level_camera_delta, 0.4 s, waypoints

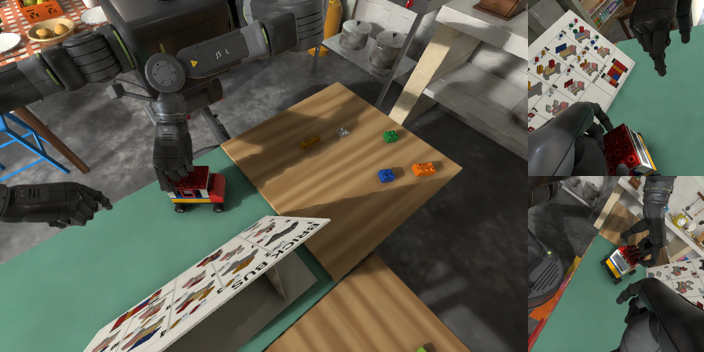R -380 479 217, 0 100 0, 90 0 44, 51, tips 15 1 124, 15 92 125, 6 43 74, -10 40 66, -22 39 59. L -209 484 317, -5 100 0, -4 0 100, 32, tips 16 -15 110, 16 -79 110, 6 -45 63, -10 -43 56, -22 -42 51. Base. Camera 592, 0 84 55, 100 1 0

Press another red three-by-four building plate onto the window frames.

R500499501t500500500i500501500m500500500r500500500l501500499 L499520501504500500486t499496499i500505499m500500500r500500501l500500500 B500500500
